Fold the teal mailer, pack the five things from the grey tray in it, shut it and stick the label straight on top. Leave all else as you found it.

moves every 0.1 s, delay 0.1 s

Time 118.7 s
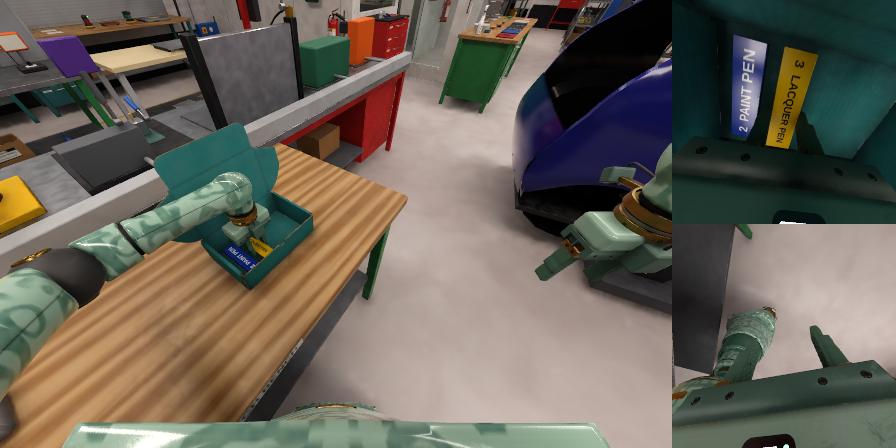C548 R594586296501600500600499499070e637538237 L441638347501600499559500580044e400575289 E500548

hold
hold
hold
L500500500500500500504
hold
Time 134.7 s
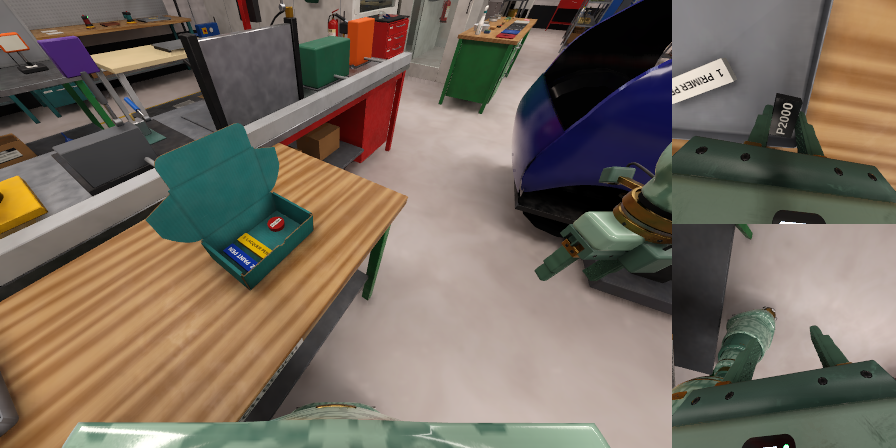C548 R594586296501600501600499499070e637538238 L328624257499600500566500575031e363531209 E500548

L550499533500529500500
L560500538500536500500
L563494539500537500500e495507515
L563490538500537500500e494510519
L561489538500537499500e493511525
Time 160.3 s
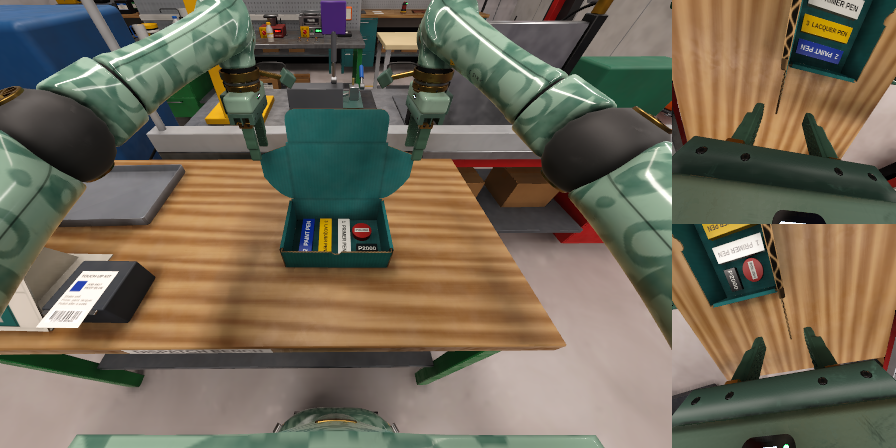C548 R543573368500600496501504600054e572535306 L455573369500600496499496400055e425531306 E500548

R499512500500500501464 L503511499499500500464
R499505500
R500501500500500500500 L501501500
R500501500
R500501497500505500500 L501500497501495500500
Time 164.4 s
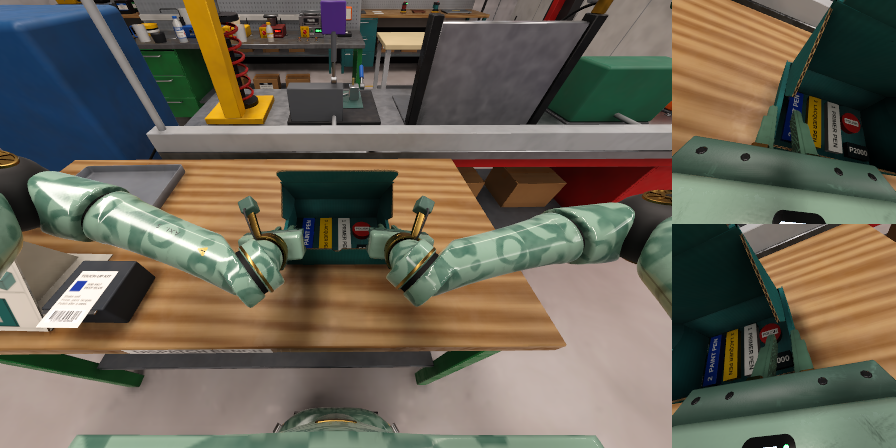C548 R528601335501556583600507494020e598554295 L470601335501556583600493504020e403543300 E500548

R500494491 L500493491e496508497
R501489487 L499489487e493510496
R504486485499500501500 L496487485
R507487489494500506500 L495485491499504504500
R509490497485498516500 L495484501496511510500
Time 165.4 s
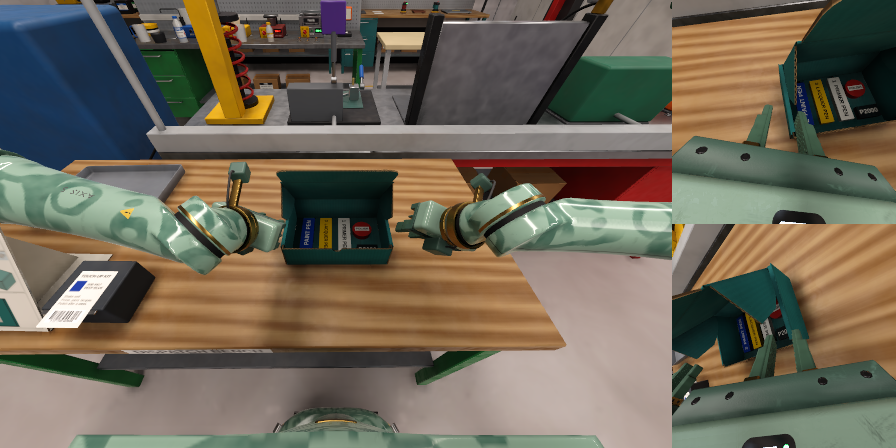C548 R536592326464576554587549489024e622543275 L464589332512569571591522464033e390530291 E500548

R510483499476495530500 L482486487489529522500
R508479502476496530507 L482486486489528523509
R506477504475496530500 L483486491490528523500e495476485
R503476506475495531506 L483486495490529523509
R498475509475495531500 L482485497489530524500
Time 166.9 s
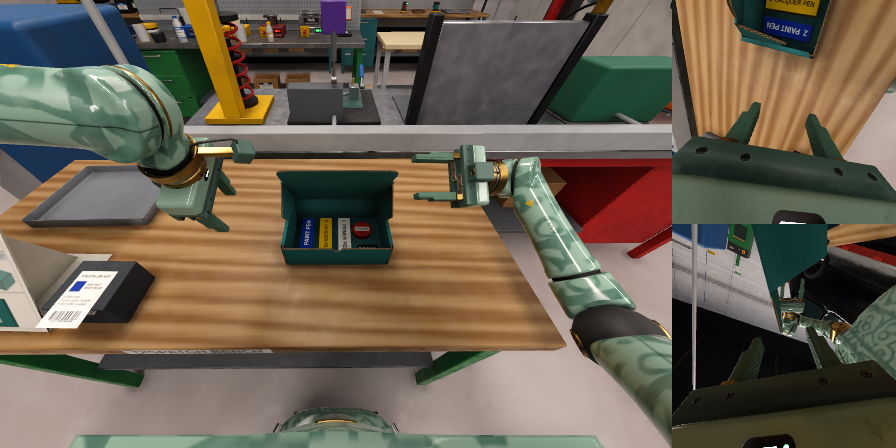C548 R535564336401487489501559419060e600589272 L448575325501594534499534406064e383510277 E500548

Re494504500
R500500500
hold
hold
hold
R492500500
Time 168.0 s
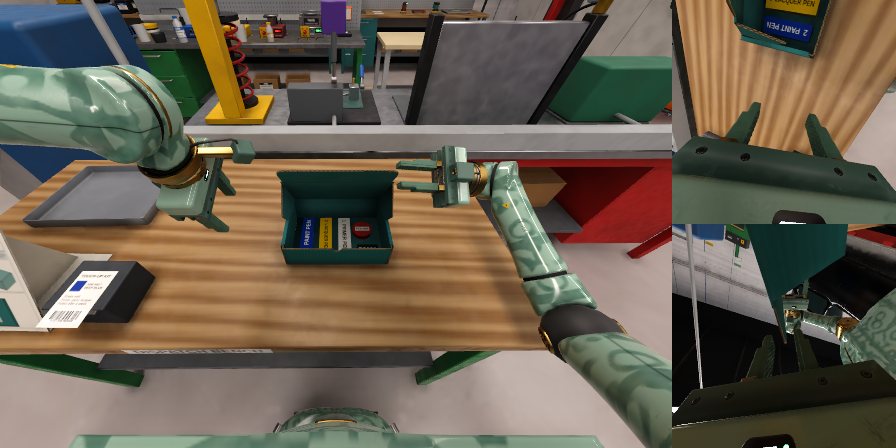C548 R527564336402483488500558419026e591593275 L448575325501594534499534406064e383510277 E500548

R492500500
hold
hold
R500501498503500500500
R500508491519500500500
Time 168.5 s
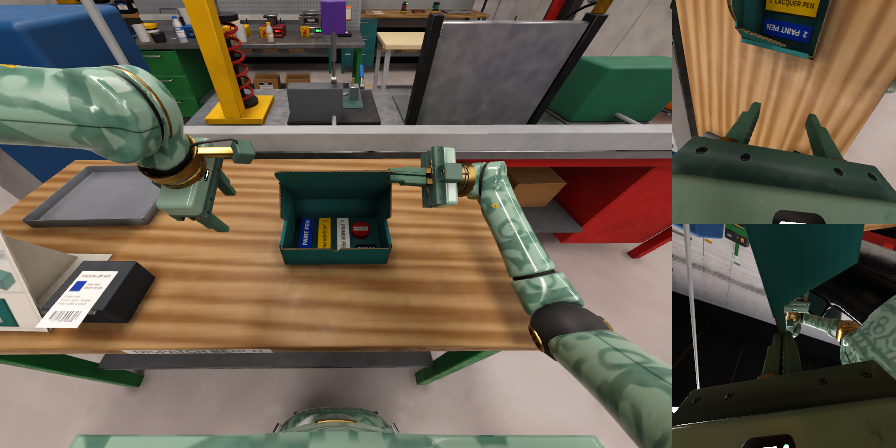C548 R523565337402483487500559420002e589594275 L448575325501594534499534406064e383510277 E500548

R500516484537500500500e489510494
R500523481549500499500e485513493
R500526483554500499500e485512493
R500528487557500500500e484511493
R500529491557499500500e482511494 L502499500
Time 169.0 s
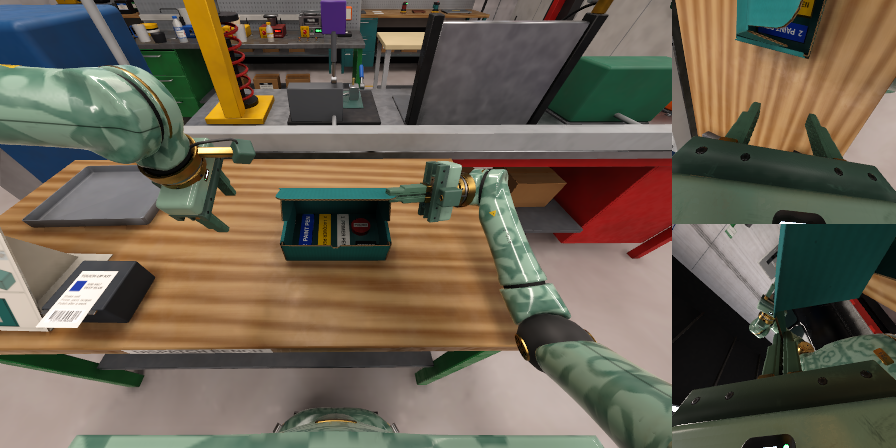C548 R523573330402494481500595470002e584599272 L448575325501594534499534406064e383510277 E500548

R500529495557499499500e479511494 L511498499
R500529500556500499500e476511494 L522497498501500500500
R500526504554500500500e474509495 L531496497502500501500
R500521506547500500500e474507496 L535496497503500500500
R500514505535500499500e479505497 L536495497
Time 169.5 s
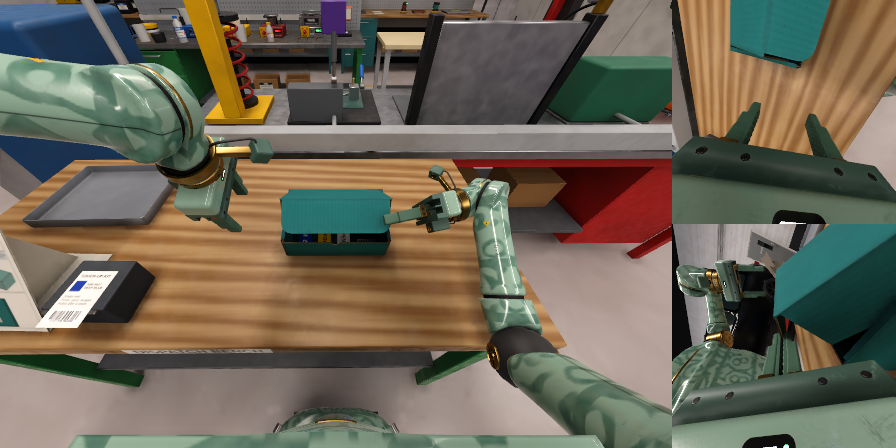C548 R523588328402513484500577563002e573604269 L456575325500593536499536407064e390506282 E500548

R500508504523500499500e488503498 L535495497502500500500
R500504502512500500500e496502498 L535495497502500500500
R500501500503500500500e502501498 L536495497503500500500
R500498495490501500500e512500496 L535495497
R500496490478501499500e518500495 L536496497502500500500
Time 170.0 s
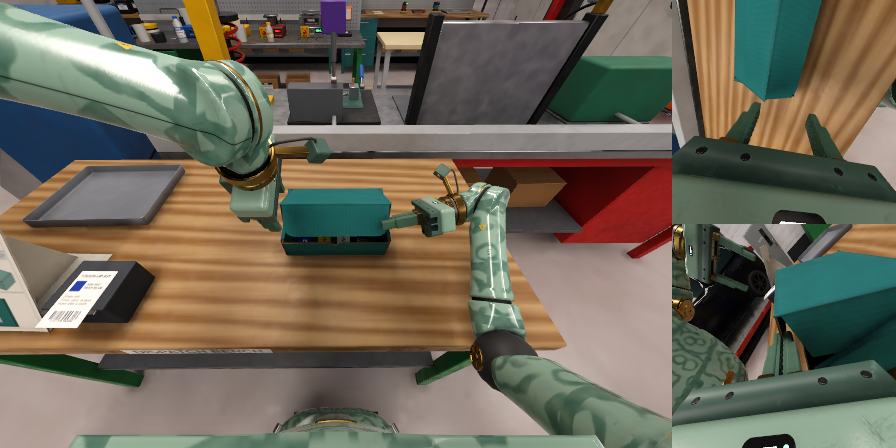C548 R523592330402518489500549587002e567606269 L472572324500592539499539408064e407499290 E500548

R500495487469500499500e520499494 L535497497503500500500
R500494486464500499500e521499494 L535499498
R501494487466499499500e520498495 L532506502502501499500
R501495489470499500500e516499495 L529515506502500499500
R500498494482499500500 L520523510503500500500
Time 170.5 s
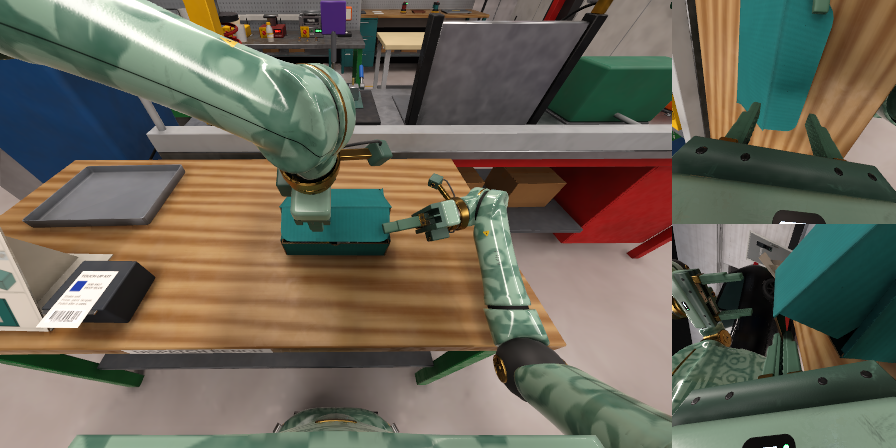C548 R523590325402511483500583555002e577606265 L491571323499590543500543410064e426496294 E500548

R500499498493500499500 L510527512503500500500
L503525511
L500519509502501499500
L499510505
hold
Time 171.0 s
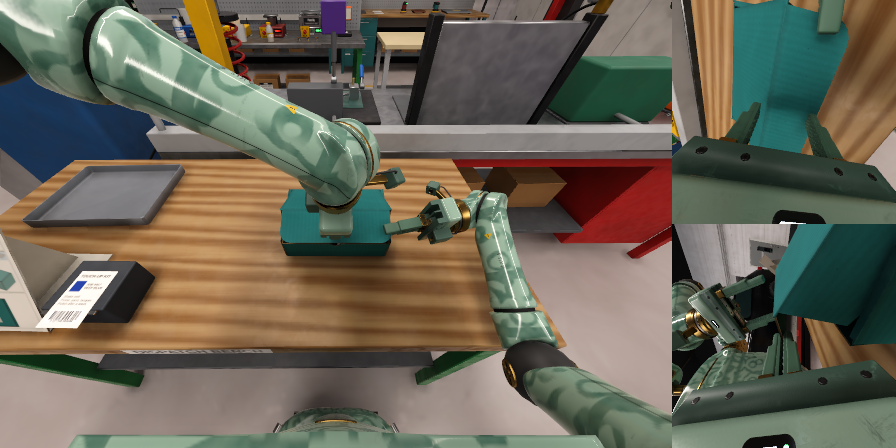C548 R523589323402507481500593536002e579605264 L499584328500589546499546411064e434504300 E500548

hold
R500500499500499500514
hold
hold
hold
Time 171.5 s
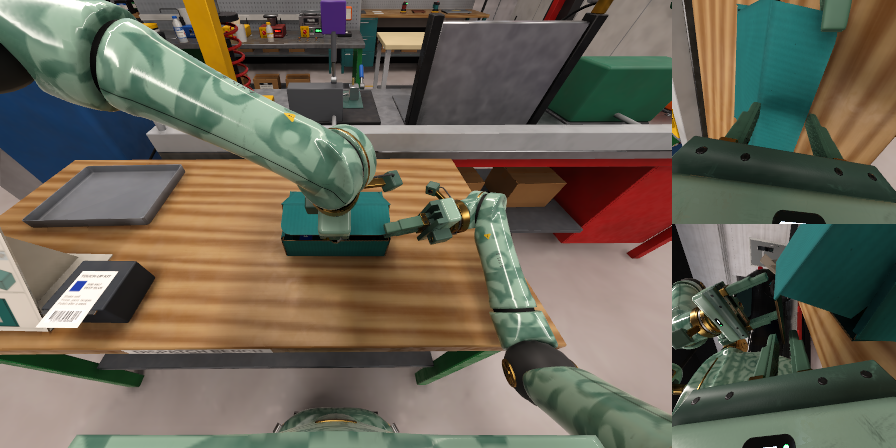C548 R523589323402507481500593536016e579605264 L498585329500588547499547412064e433505300 E500548

R503499500
R515498502
R527497507501500499500
R532493516506498496500
R529489525512496492500
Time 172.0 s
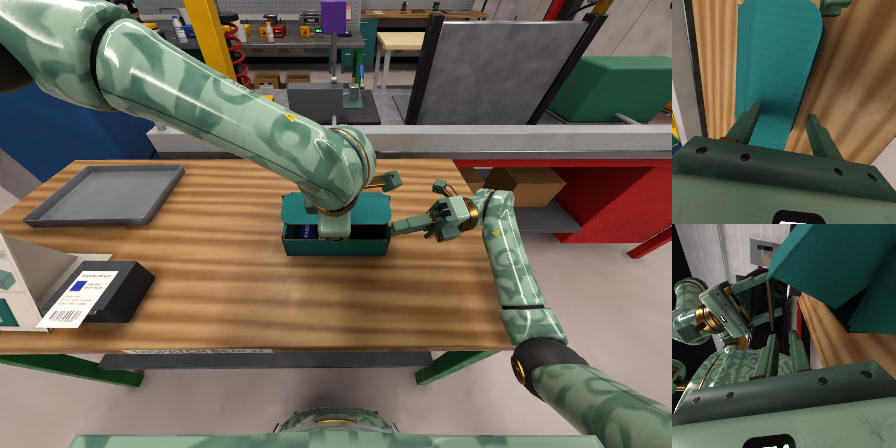C548 R529588324402508481501593536016e583603266 L498585329500588547499547412064e433505300 E500548

R520487533519493486500e510462542
R510489537524491482496
R498494540527490479500e492456545
R487502541528490479497e482462539
R479508539528490479500e473470532
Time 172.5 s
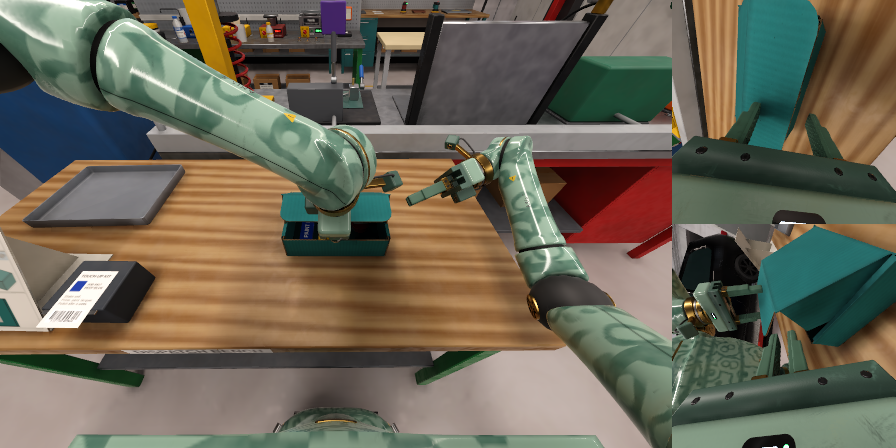C548 R537584341411539476514574566012e587584286 L498585329500588547499547412064e433505300 E500548

R474512537529490479500e465478525
R472513536529490479500e458484519
R472512535529491479493
R470514535529491479500
R470515533529491479500
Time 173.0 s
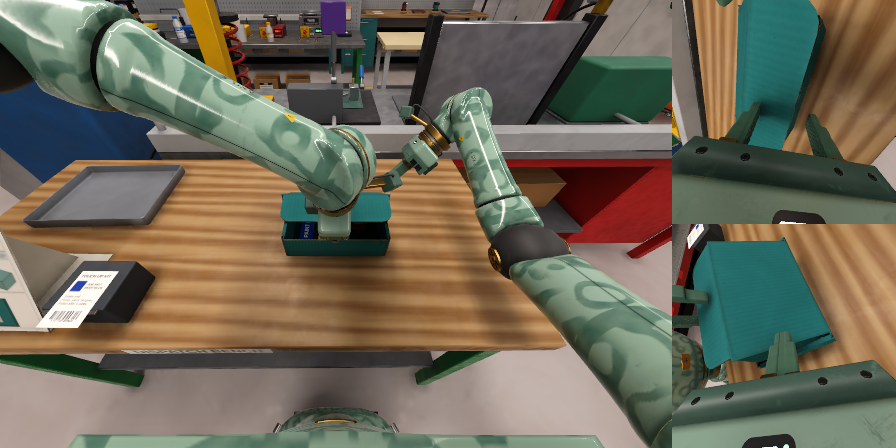C548 R525589361436577491517526595000e569572299 L498585329500588547499547412064e433505300 E500548

R468518527529490479500
R465521521528491480500
R463524512520494486500
R464525505511497493500
R468522501
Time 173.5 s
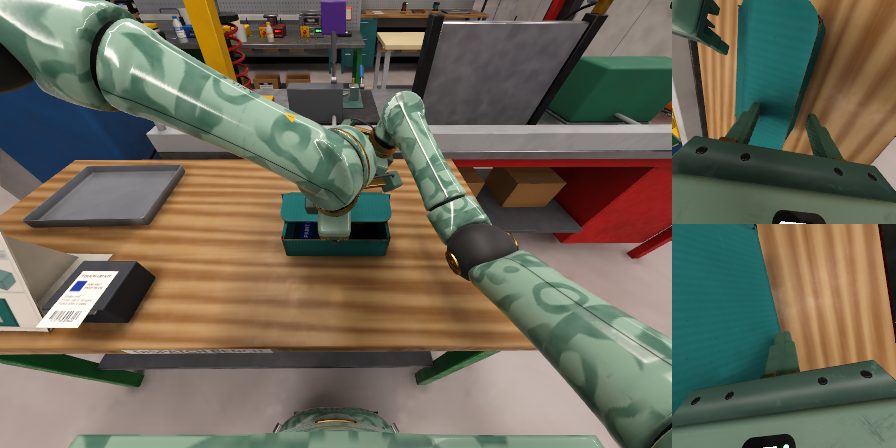C548 R511598373463591519502480598000e553573299 L498585329500588547499547412064e433505300 E500548

R476516500
R485511499
R492510499
L500501501
hold
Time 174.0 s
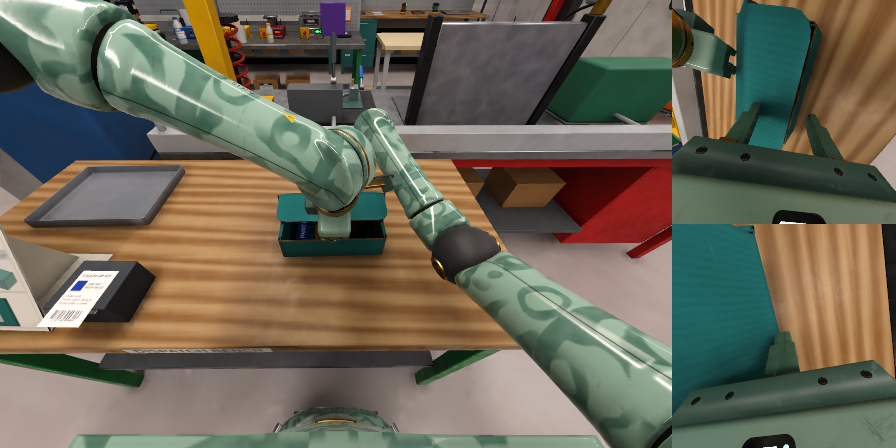C548 R500605375467591525500474597000e548573299 L498585329500588547499547412064e433505301 E500548

hold
hold
R493509501 L502498499492498500500
R490510504499499501500 L503496498484497500500
R488511507 L502495498479498499500
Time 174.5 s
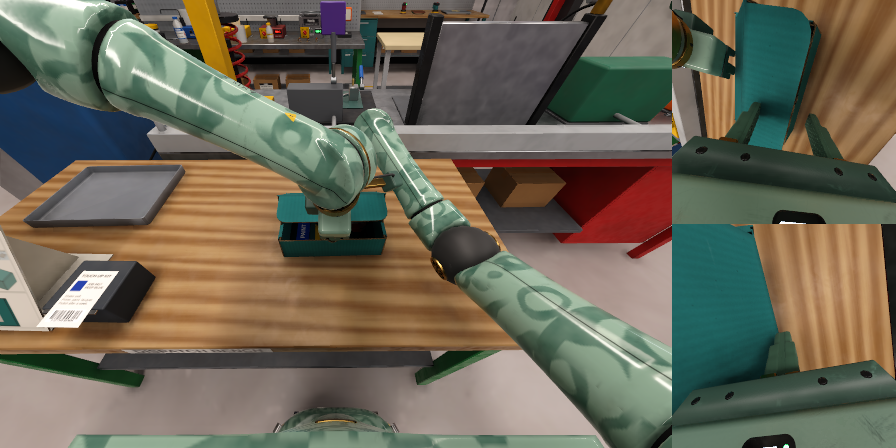C548 R500605375467591525500474596000e548573299 L498585329500590544500544410064e433505301 E500548

R489509508500499501500 L499495499478499499500
R490502508 L498495498478500499500
R492503507500499501500 L498495499480500500495
R494506504 L498497504485500500500
R497508499 L497500509491500500481
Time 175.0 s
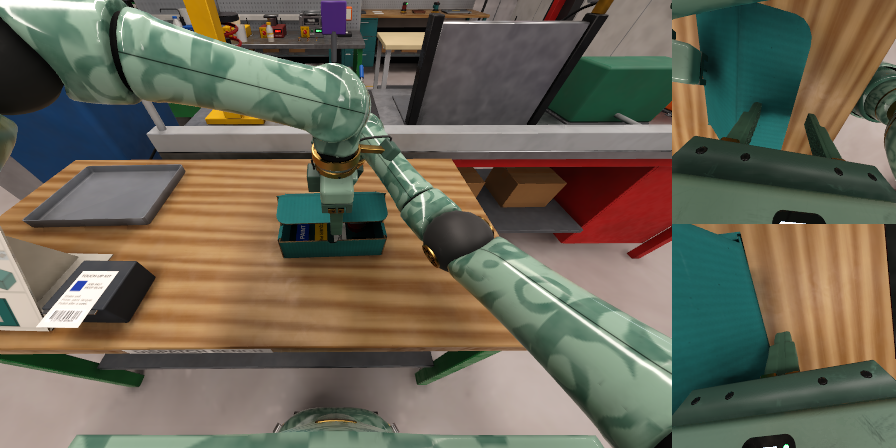C548 R495609379465591523498475597000e543566300 L499582328500600508502508400058e432510302 E500548

R499508495 L497501512
R500506494 L497501511501500500485
L498503505508500500500
R500502498 L498505500515500501500
L499506498519500501500
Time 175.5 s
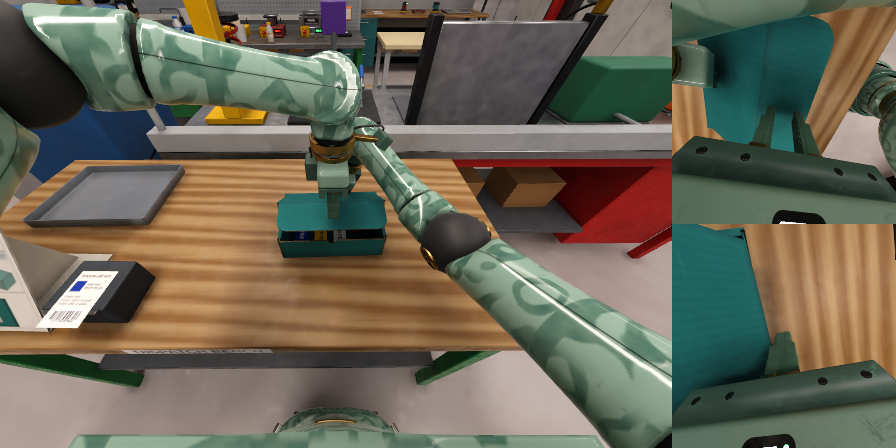C548 R494611378465591523498475597000e543568300 L497582332500600501502501400024e432512303 E500548

L499505500519500501508
L500504504519500500500
L500503508517500500517
L500501508515500500500
L499500506512500501514
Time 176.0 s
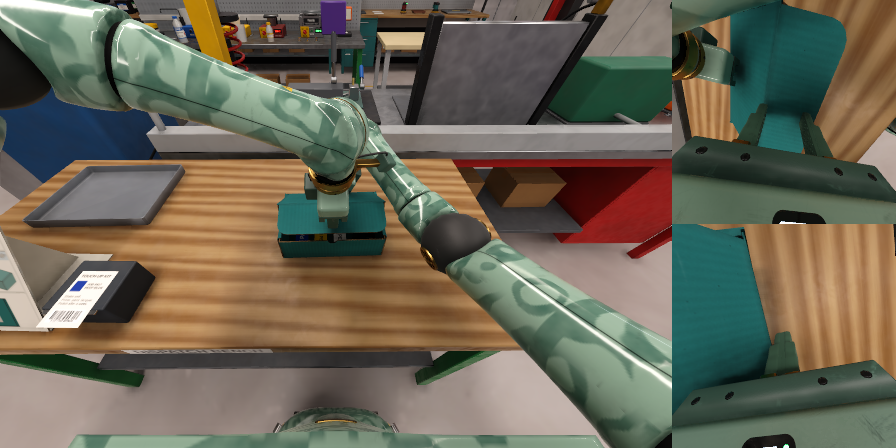C548 R494611378465591523498475597000e543568300 L497585334499593536502536407050e432508301 E500548

L500499503507500500500
L500500501503500500500
R500502499500499500500
hold
hold
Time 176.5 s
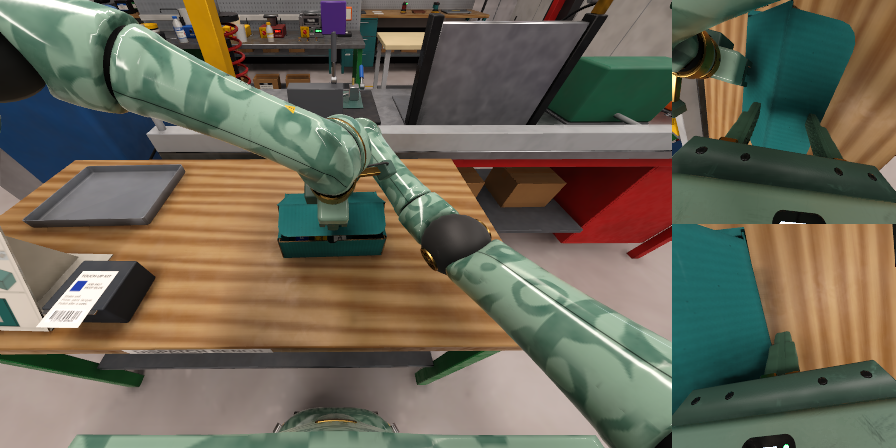C548 R494611378465591523497475597000e543568300 L497585335499588547502547412064e433506301 E500548

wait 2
R501498499 L498501499
R502495498501500500500 L496502498
L496505500
R501498498 L498508503
R500499499 L499510507
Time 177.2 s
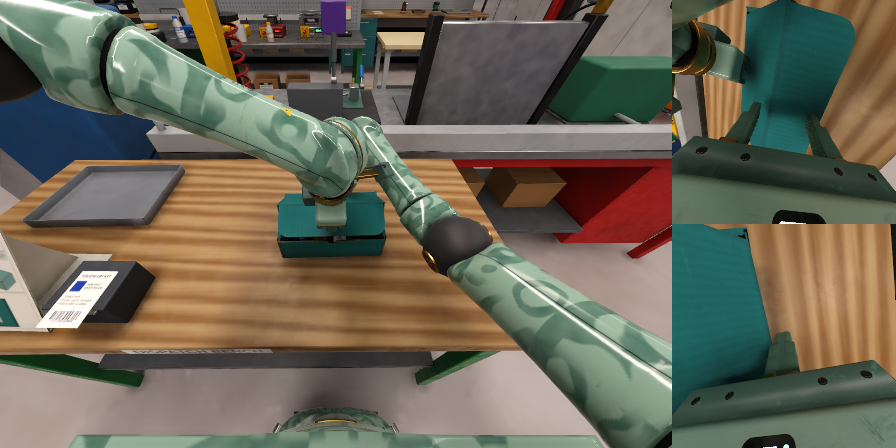C548 R495610377465591523497474596000e544569299 L496586335499588547502547412064e432507301 E500548

L500511509
L500513510
L500512510
L500512510
L499511511501499500500
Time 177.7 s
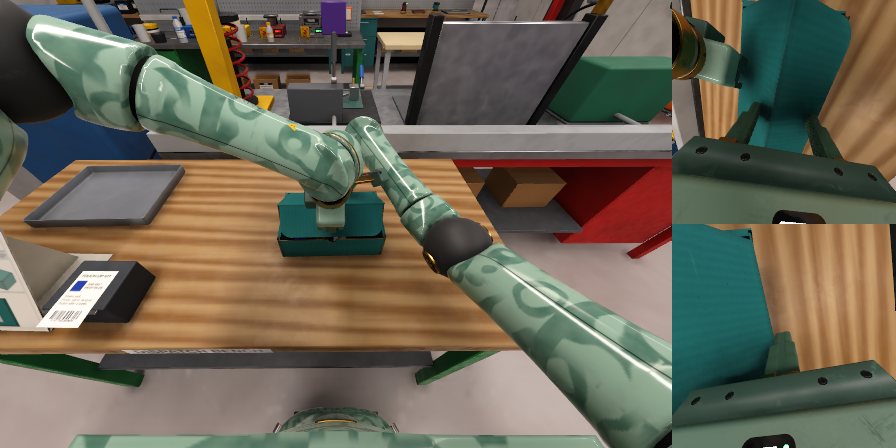C548 R495610377465591524497474596000e544570299 L496592339499589546502546411064e432512303 E500548

L499510509
L500507507
L500507504
L500508501
L500509499
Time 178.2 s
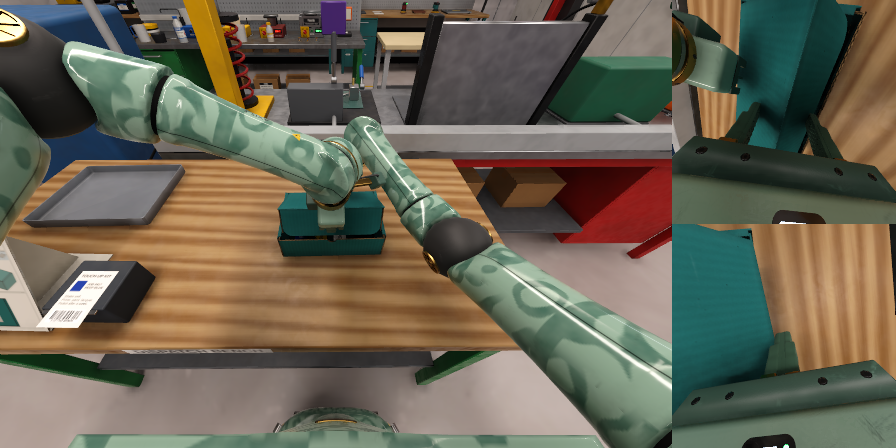C548 R495610377465591524497474596000e544570299 L496596343498589546503546411064e433516304 E500548

L500509499
L500508499
L499506498499500500515
L499503493493500500500
L500501487486500500512
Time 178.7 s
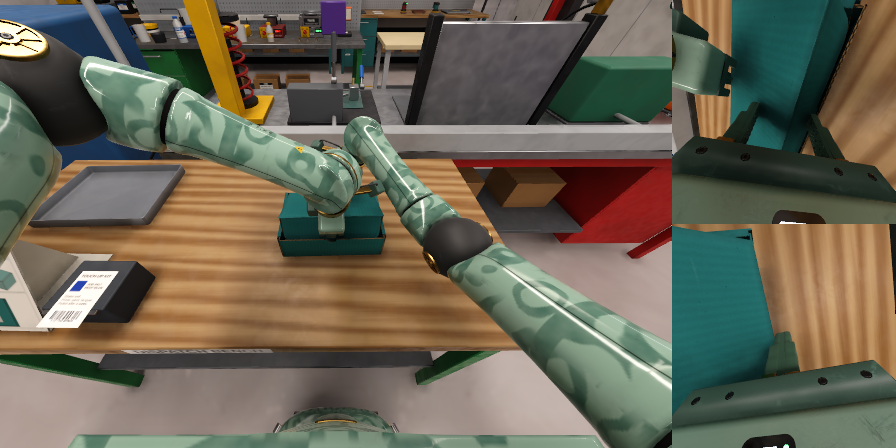C548 R495610377465591524497474596000e544570299 L496600342498588547502547412080e434518305 E500548

L501501484483500499500
L501503484483500499500
L501507486484500499500
L501509489485500499500
L501510491486500499500
